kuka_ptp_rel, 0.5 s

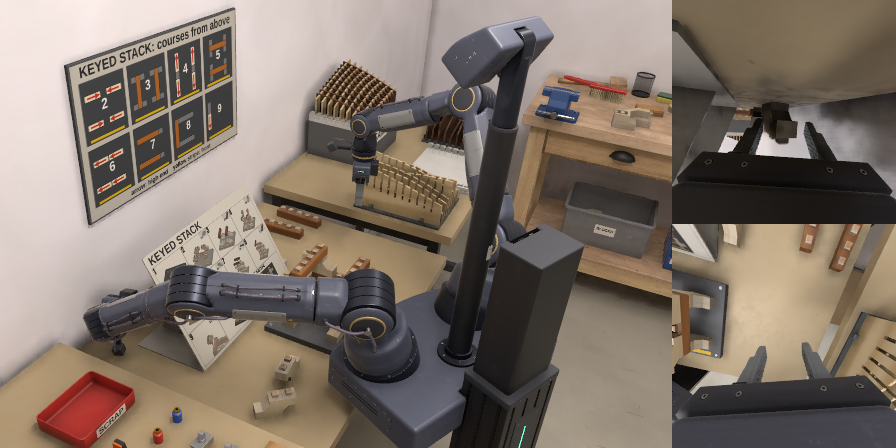R joints -1 37 5 82 -25 65 -28, 539 -204 199, 0 1 -100, 71 -70 0, 50. L joints 49 73 18 45 40 63 61, 645 416 39, 61 -68 -40, 74 67 0, 58. Torso joints 531. Base. Camera -668 946 1105, 64 -57 -52, -63 -77 6

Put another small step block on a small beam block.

L: PTP_REL {A1 -0.24, A2 1.13, A3 -0.06, A4 -1.09, A5 -0.04, A6 0.02, A7 -0.12}
